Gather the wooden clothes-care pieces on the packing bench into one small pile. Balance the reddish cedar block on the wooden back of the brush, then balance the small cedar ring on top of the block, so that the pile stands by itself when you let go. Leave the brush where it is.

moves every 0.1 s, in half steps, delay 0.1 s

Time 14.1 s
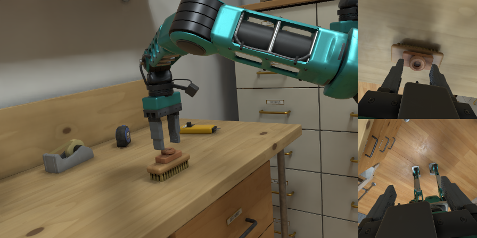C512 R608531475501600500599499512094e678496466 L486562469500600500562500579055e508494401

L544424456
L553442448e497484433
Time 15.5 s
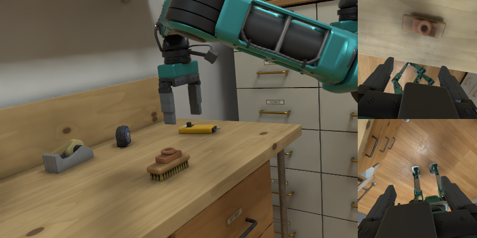C512 R608531475501600500599499512094e678496466 L498545458500600500562500579094e508489385

hold
hold
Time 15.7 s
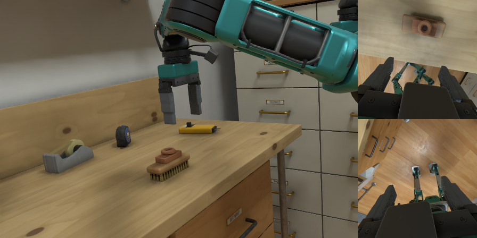C512 R608531475501600500599499512094e678496466 L498545458500600500562500579094e508489385

done
